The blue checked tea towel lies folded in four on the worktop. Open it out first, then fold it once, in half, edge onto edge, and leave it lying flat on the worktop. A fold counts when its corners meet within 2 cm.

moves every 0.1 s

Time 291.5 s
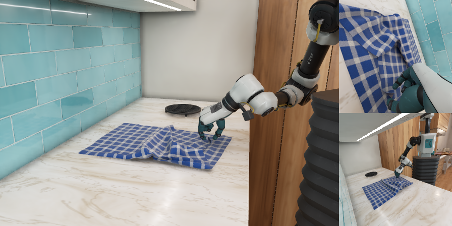C516 R535585483500591541400501497011t515528624i515565625m506544574r490540566l479539560e623548512

R500508498
R500505499
hold
hold
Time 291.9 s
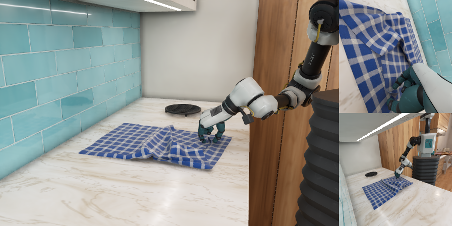C516 R535587483500591541400501497011t515528624i515565625m506544574r490540566l479539560e624549511

hold
Rt500502500i500499500
Rt500503500i500498500
R501498498t501511497i501490497m500500498r500500498l500500498
Rt500504500i500496500m500499500r500500501l500499500
Rm500500501r500500501
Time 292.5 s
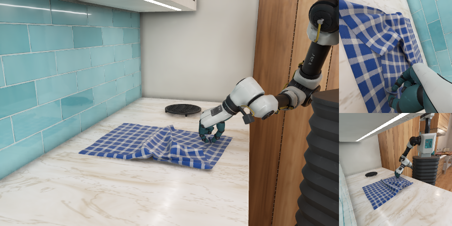C516 R536587483500591541400501497000t516536623i516559624m506543573r490540565l479539559e624549511

Rt500499502i500501502l500500501
Rt500502501i500497501
Rt500501500i500498500
Rt500509497i501490497m500500498r500500498l501500499
